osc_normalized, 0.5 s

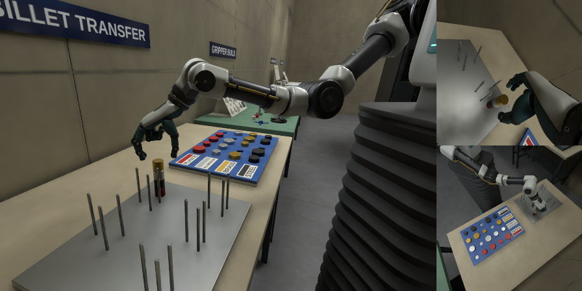R 671 -148 122, 0 0 -100, 100 -4 0, 62, tips 15 8 124, 24 85 125, 6 85 126, -10 40 66, -21 39 59. Base. Camera 613 395 339, -17 -93 -34, -99 17 3

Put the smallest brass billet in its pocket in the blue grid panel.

[0.005, 0.000, -0.057, 0.000, 0.000, 0.000, 0.05, 0.000, 0.063, 0.000, 0.000, -0.065, 0.000, 0.000, -0.068, -0.006, 0.000, 0.000, 0.000, 0.000, 0.000, 0.000, 0.000, 0.000, 0.000]
